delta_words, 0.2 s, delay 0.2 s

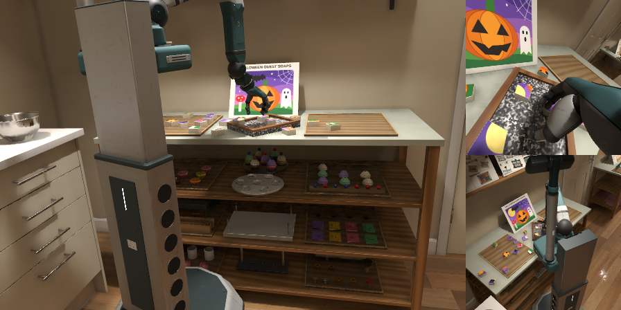R 83 318 1607, -15 96 26, 95 7 29, 50, tips 15 15 124, 21 80 125, 4 80 125. Base. Camera 402, -2 31 95, 100 6 0

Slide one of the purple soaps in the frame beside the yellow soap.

R right 82 down 1 near 36 tipnear 6 cw 2 tipleft 1 open 1t500499500i500500500m500500500 B500500500
